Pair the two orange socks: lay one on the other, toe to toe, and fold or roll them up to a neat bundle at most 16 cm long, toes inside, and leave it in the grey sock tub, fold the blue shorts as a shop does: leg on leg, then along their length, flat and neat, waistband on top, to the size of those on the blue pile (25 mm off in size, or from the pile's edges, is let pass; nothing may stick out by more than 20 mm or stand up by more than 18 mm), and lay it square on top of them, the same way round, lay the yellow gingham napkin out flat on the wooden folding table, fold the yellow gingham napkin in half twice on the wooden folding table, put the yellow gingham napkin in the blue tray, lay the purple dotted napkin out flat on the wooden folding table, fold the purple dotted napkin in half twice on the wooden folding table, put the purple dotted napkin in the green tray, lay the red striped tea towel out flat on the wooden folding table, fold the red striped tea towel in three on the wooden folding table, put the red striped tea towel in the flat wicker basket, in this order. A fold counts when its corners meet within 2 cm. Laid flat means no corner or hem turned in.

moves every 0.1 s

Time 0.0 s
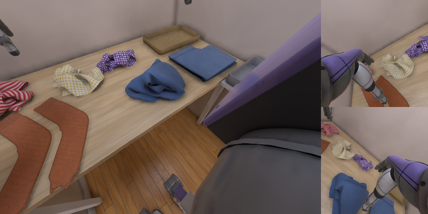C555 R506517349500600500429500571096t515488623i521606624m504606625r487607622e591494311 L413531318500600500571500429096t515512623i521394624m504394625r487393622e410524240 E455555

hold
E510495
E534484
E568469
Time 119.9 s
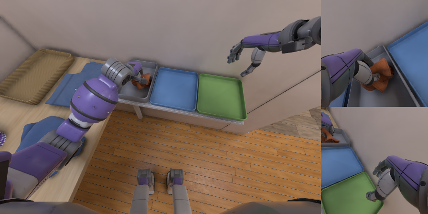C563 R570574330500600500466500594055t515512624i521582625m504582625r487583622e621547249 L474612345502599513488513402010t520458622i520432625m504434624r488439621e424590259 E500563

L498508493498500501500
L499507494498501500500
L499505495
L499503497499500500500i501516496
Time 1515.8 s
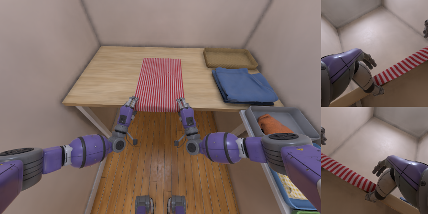C554 R526627342482538591492407537061t515508625i524585625m506584625r490540566e587580270 L466627344523538590491593464064t515494625i523415626m507415626r490460566e409582259 E500554

Rt500501500i500499500m500499500r500501500 L500500499t500501500
R500500500i500502500m500501500r500500501 Lt500496500i500503500m500504500
Rt500496500i500503500 Lt500499500i500501500m499500500
Rt500498500 Lt500497500i500502500m500502500
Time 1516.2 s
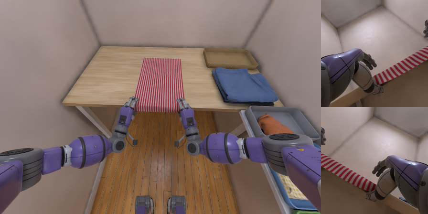C554 R526627342482538591492407537060t515509625i524584625m506584625r490540566e587580270 L466627344523538590490593464059t515491625i523417626m506417626r490460566e408582259 E500554

Rm500501500 Lt500500499i500499500m500498500
hold
R500500499t500501500i500499500m500499500 L500500499i501500500m500501500
R500500498t500506500i500497500m500496500r500500499 L500500498t500495500i500503499m500504499
R500499497t500501500i500498500m500498500r500500499 L500500497t500497501i500502500m500502500
R500499497t500504500i500497500m500497500e500498502 L500500497
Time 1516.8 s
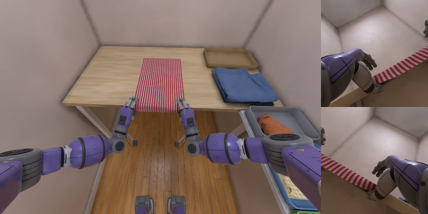C554 R526626341482538591492407537054t515512625i524582625m506582625r490540566e587580269 L466627343523538590491593464054t515488624i524419625m506419625r490460566e408582259 E500554

R501500497t500499500i500499500m500501500r500500501 L500500498
Ri500501500m500501500r500500501
Rt500499500i500501500m500501500
hold
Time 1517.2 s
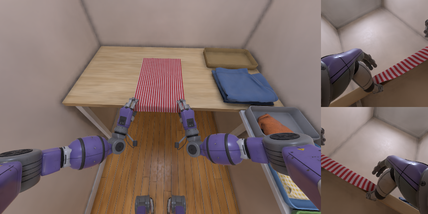C554 R527627340482538591492407537055t515512625i524582625m506582625r490540566e587580270 L466627342523538590490593464055t515488625i524418626m506418626r490460566e408582258 E500554

hold
hold
R500499500t500505500i500495500m500495500 L500498499t500497500i500505500m500505500
R500498499 L500497499
R500497499i500495500m500495500 L499497498t500497500i500505500m500505500
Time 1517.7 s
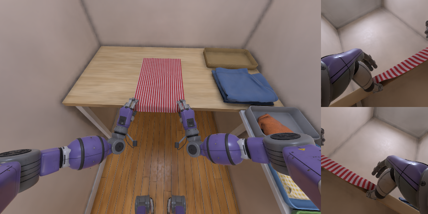C554 R527626340482538591492407537047t515516625i524577625m506578625r490540566e588579270 L466626342523538590490593464048t516486625i524423626m506423626r490460566e408582258 E500554

R500497499t500500499i500499500m500499500 L500497498t499496500i500504500m500504500
R500497499t500506499i500497499m500497499r500500499 L500498499t499496500e498497503
R500497499t500502500i500498500m500498500r500500499 L500498499t500495499i500503499m500503499
R500497499t500504500i500498500m500498500 L500497499t500498500i500500499m500500499
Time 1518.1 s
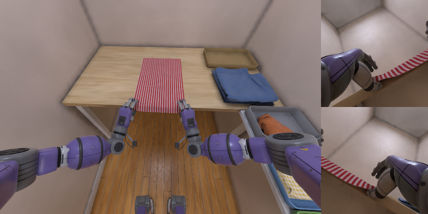C554 R527625339482538591492407537040t515519624i524575625m506575625r490540565e589579269 L466625341523538590490593464039t515480624i524427625m506427625r490460566e406580259 E500554

R500498499t500510498i499494499m500494499r500500498 L500497498i500499500m500499500
R500499499t499500500i500500501m500500501r500500501
Rt500497501i500502501m500502501
hold
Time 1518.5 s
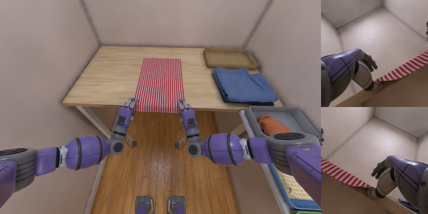C554 R527624339482538591492407537039t515520625i523574626m506574626r490540566e589578269 L466624341523538590490593464041t515481625i524425625m506425625r490460566e406580258 E500554

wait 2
R500500499t500507500i500493500m500493500 Lt500493499i500505500m500506500
Rt500512500i500487500m500488500 L500501499t500487499i500511500m500511500
R501501498t500512500i500487500m500487500 L499501499t500488500i500512500m500512500
Rt500506499i500496499m500497499r500500499 L499501498t500498500i500501500m500501500
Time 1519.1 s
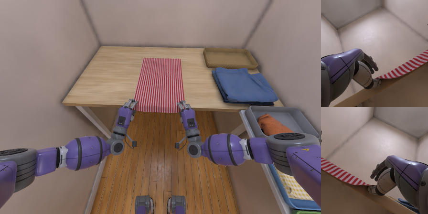C554 R527624339482538591492407537018t515530625i524563626m506564626r490540566e589579269 L466624341523538590491593464020t515470624i524435625m506435625r490460566e406580258 E500554

R500501498t500501499i500497499m500497499r500500499 Lt501492498i499504499m500504499r500500499
R500500499t500502499i500497499m500497499 L500500498t500497500i500504500m500504500r500500501
R500500499t500508498i499493499m500494499r500500499 Lt500496499i500504499m500504499r500500499
R501500499t500500501i500500501m500499500r500500501 L499501499t499502501i501500500m500501500r500500501
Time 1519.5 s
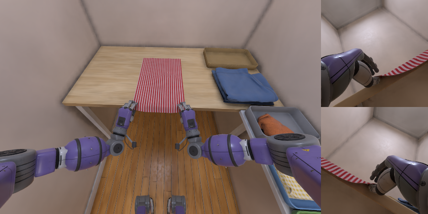C554 R527624338482538591492407537009t515534623i523558625m506559625r490540565e590579269 L466624340523538590490593464012t515466624i524439625m506439625r490460566e406580258 E500554

R500501499t500501500i501500500m500499500r500500501 Lt500498500i500501500m500502500
Rt500497501i501503500m500502501 Lt501492497i499504499m500504498r500500498
R500500500 Lt500499500i499500500m500501500r500500499
Lt499504501i500499501m500498501r500500501
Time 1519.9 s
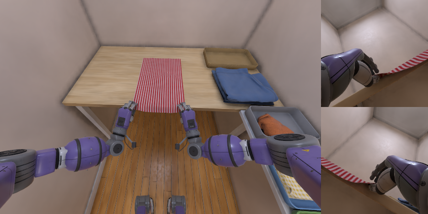C554 R527625338482538591492407537011t515534624i524560625m506560625r490540566e589579269 L465625340523538590490593464005t516461623i523441624m506442624r490460565e406580258 E500554

hold
Rt500501500m500499500 Lt500502501m500500501r500500501
Rt500505500i500496500m500495500 Lt500496500i500506500m500505500
Lt500495500
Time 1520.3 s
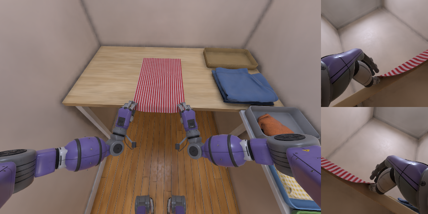C554 R527625338482538591492407537009t515535624i524559625m506559625r490540566e590579269 L465625340523538590490593464010t515465624i524441626m506441626r490460566e406580258 E500554

Rt500504500i500496500m500495500 Lt500495500i500506500m500506500
Rt500504500i500496500m500495500 Lt500496500i500506500m500505500
Rt500504500i500496500m500495500 Lt500496500i500506499m500505500
Rt500504500i500495500m500494500 Lt500495500i500507498m500506499
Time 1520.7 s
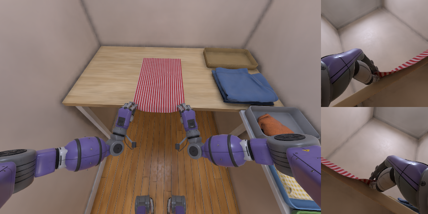C554 R527625338482538591492407537000t515539625i524555625m507553626r490540566e590579269 L465625340523538590490593464000t515461625i524448626m507447626r490460566e406580258 E500554

Rt500506500i499495500m500493499 Lt500493499m500507499
Ri499494499 Lt501495498i499502499m499504498
Rt500505498i499497499m499495498 Lt501487496i498506498m499507496r500500498
Rt500513496i498493498m498491496r500500499 Lt502480493i497509497m498510494r500500497
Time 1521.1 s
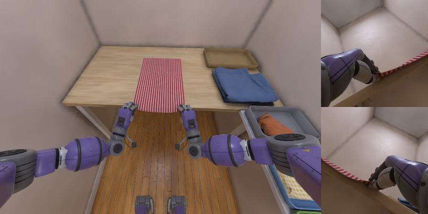C554 R527625338482538591492407537000t516538626i525552626m507552628r490540566e590579269 L465625340523537590490593464000t514461625i524450625m507448627r490460566e406580258 E500554

Rt501520493i497491497m498488494r500500497 Lt502478492i497510496m499511494r500500497
Rt502523491i497489496m498487493 Lr500500497
Rr500500497 Lr500500497
Rr500500497 Lr500500497
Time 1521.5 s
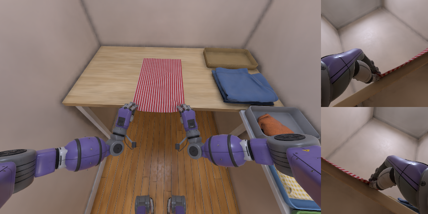C554 R527625338482538591492407537000t516540625i524551626m504548626r490540563e590579269 L465625340523538590490593464000t515460625i525451625m509448627r490460562e406580258 E500554

Rr500500497 Lr500500497
Rr500500497 Lr500499497
Rr500501497 Lr500499497
Rr500501497
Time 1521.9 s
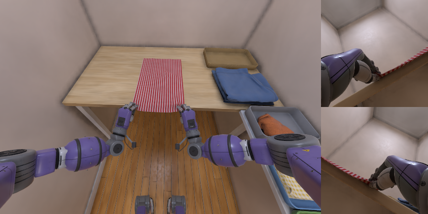C554 R527625338482538591492407537000t516540625i525551626m504548626r490541559e590579269 L465625340523538590490593464000t515460625i525451625m509448627r490459558e406580258 E500554

Lr500499498
Rr500501498
Lr500498499
Rr500501499
Rr500501500
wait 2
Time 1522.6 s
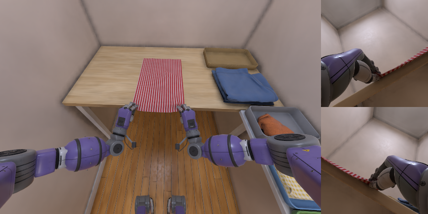C554 R527625338482538591492407537000t516540625i525551626m504548626r490543556e590579269 L465625340523538590490593464000t515460625i525451625m509448627r490457555e406580258 E500554

R500497500 L500496500499500500500
R500491501499501500500 L501491500498499500500
R500483501497501500500 L500483501497498500500
R501477501495501500500 L500477502496498500500
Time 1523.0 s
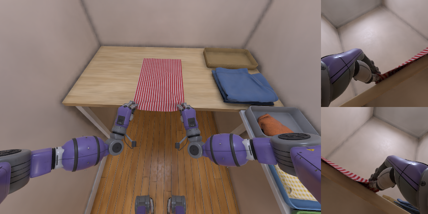C554 R527621338482540590493408539000t516540625i525551626m504548626r490543556e592577269 L466621340522540589491592461000t515460625i525451625m509448627r490457555e403578257 E500554

R501473501494502501500e516483503 L500472503495498500500
R500472502495502501500e514482503 L501472502494498500500
R500472502495501500500e513483502 L501472503495498500500
R500471503495500500500 L500472503495499501500
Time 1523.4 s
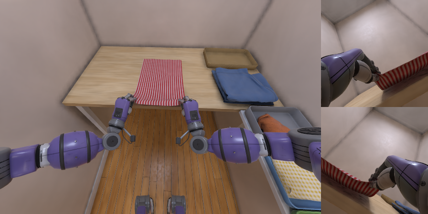C554 R527610339484547587494412547000t516540625i525551626m504548626r490543556e598570270 L466610341519547586492588454000t515460625i525450625m509448627r490457555e397573256 E500554

R500472503495500500500 L500473502495500501500
R500473503495500500500 L500472503495500500500
R500473503495500500500 L500473503495500500500
R501473503495500501500 L500472503495500500500e491483504
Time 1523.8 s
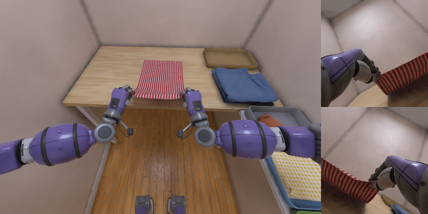C554 R527598340484554583494416553000t516540625i525551626m504548626r490543556e603563270 L466598342518554582492584447000t515460625i525450625m509448627r490457555e393566256 E500554

R500473503495500501500e508483503 L500472503495500500500e492483505
R500472503496500500500e507482504 L501473503495500500500e493484504
R500471503496500500500e507482503 L500472503495500500500e493484504
R501472503495500500500 L499472503495500500500e494484504
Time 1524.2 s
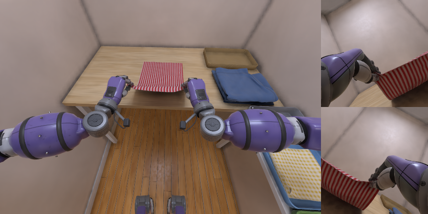C554 R527586341484559579495419559000t516540625i525551626m504548626r490543556e607556271 L466586343518560578492580441000t515459625i525450625m509448627r490457555e389559258 E500554

R501472503495500500500 L499473503496500501500t502480492e494484504
R500472503496500500500 L500473503496500501500
R499472502496500501500 L500472503496500500500
R500473502497500501500 L500472502497500500500
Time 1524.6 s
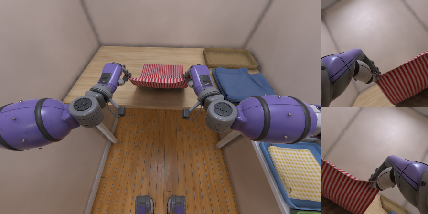C554 R527574342484564575495424564000t516540625i525551626m504548626r490543556e609549272 L466575344518565574491576436000t515459625i525450625m509448627r490457555e387552260 E500554

R500473503497500500500 L500471502497500500500
R500473503497500500500e502482504 L500472503497500500500
R500472503497500500500e502481505 L500473503498500500500
R500472503497500500500e502482504 L500472503498500500500
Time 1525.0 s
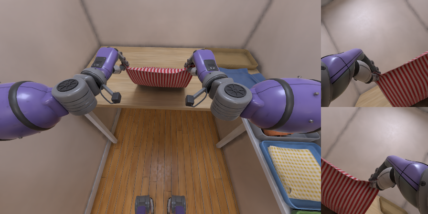C554 R527563343483567572495427568000t516540625i525551626m504548626r490543556e610542273 L466563345518568572491574433000t515459625i525450626m509448627r490457555e386547262 E500554

R500473502e501484503 L500473503497500500500
R500471502498500500500 L500472502497500500500
R500472503497500500500 L500472502
R500472503 L500472502498500500500e500483506
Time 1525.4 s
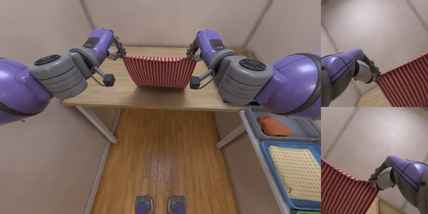C554 R527551344483570569495429571000t516540625i525551626m504548626r490543556e610535275 L466551346518570569491571430000t515459625i525450626m509448627r490457555e386541264 E500554

R501473502499500500500 L501473502
R501473501 L500473501
R500473501 L500472501
R500472502e499483502 L500472501
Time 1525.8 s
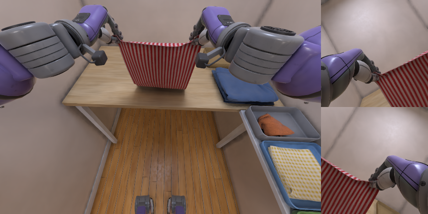C554 R527539345483571569495430571000t516540625i525551626m504548626r490543556e610529275 L466539347518571568491570429000t515459625i525450626m509448627r490457555e386534266 E500554

R500476502 L500476502
R500481501 L500482501
R500489500 L500488501
R500496500
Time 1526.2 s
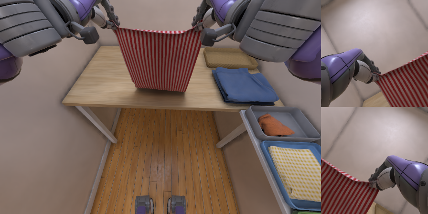C554 R527531345483571569495430571000t516540625i525551626m504548626r490543556e610524276 L466531347518571568491570429000t515459625i525450626m509448627r490457555e387531268 E500554

hold
R500500500
hold
hold
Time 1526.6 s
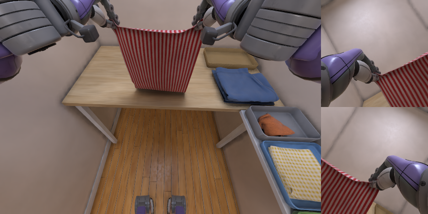C554 R527530345483571569495430571000t516540625i525551626m504548626r490543556e610524276 L466530347518571568491570429000t515459625i525450626m509448627r490457555e387531268 E500554

hold
hold
hold
R500503500499500500500 L500503500499500500500
R500506500 L500506500
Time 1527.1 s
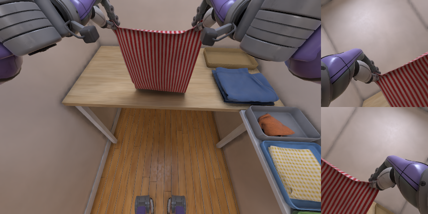C554 R527531345483571568495430572000t516540625i525551626m504548626r490543556e610524276 L466531347518572567491569429000t515459625i525450626m509448627r490457555e387531268 E500554

R500509501499500500500 L500510501499500500500
R500512501499500500500 L500512501498500500500e499501498
R500514501498500500500 L500514501e499501498
R501514501 L500513501499500501500
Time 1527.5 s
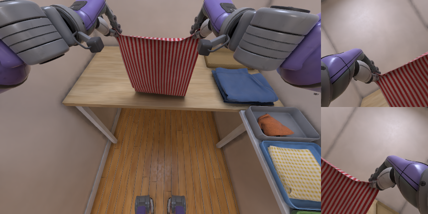C554 R527537345483573567495432573000t516540625i525551626m504548626r490543556e610526276 L466537348517573566491568427000t515459625i526450626m509448627r490457555e387532267 E500554

R501514501498500500500 L500515501498500501500
R500512501 L500512502498500500500
R500513502498500500500 L500513502
R500514502 L500513502499500500500
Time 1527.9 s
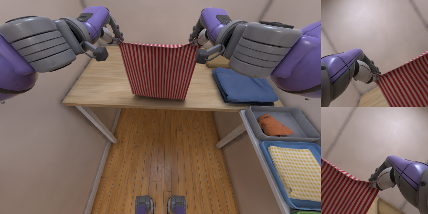C554 R528543346483574565495434575000t516540625i525551626m504548626r490543556e610529276 L466543348517575564491566426000t515459625i526450626m509448627r490457555e387534267 E500554

R500514502 L500513502498500500500
R500513503499500500500 L500513502
R500510503498500500500 L500511502499500500500
R500507502 L500508502499500500500
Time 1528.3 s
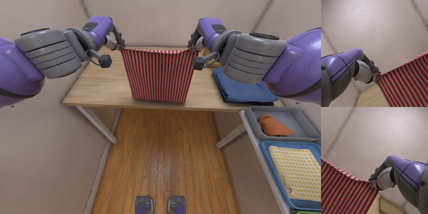C554 R528548347483575563495435576000t516540625i525551626m504548626r490543556e610531276 L466548349517576563491565424000t515459625i526450626m509448627r490457555e387537267 E500554

hold
hold
hold
R500500500
